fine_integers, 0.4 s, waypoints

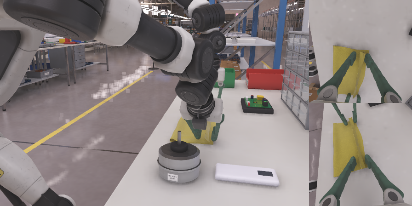R 621 131 825, 7 69 -72, 99 -10 0, 30. L 616 345 822, 0 0 -100, 100 1 0, 30. Camera 650 -627 1122, -22 94 -27, 97 23 -1
62059,13140,82528,-18757,-16932,-7556,2953,61573,34533,82243,-22099,-22313,54,2973

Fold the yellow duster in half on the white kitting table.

61312,10393,85794,-18758,-16823,-7597,2953,61512,34571,84081,-22172,-22211,-35,2972
